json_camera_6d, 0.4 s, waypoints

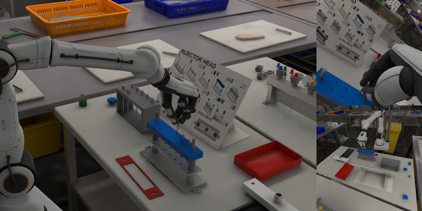R 66 43 1557, 2 86 51, 84 -30 46, 0, tips 22 55 177, 34 74 178, 9 77 177, -14 60 82, -31 59 74. Base. Camera 1811, 4 -89 -46
{"arm": {"position": [0.066, 0.043, 1.557], "rotation": [-0.547, -0.420, 0.724, 0.837, -0.297, 0.459], "gripper": 0.000, "thumb": [0.022, 0.055, 0.177], "index": [0.034, 0.074, 0.178], "middle": [0.009, 0.077, 0.177], "ring": [-0.014, 0.060, 0.082], "little": [-0.031, 0.059, 0.074]}, "base": [0.000, 0.000, 0.000]}

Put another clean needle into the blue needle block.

{"arm": {"position": [0.065, 0.060, 1.566], "rotation": [-0.547, -0.420, 0.724, 0.837, -0.297, 0.460], "gripper": 0.000, "thumb": [0.024, 0.062, 0.175], "index": [0.033, 0.070, 0.177], "middle": [0.009, 0.074, 0.176], "ring": [-0.014, 0.058, 0.083], "little": [-0.030, 0.058, 0.075]}, "base": [0.000, 0.000, 0.000]}
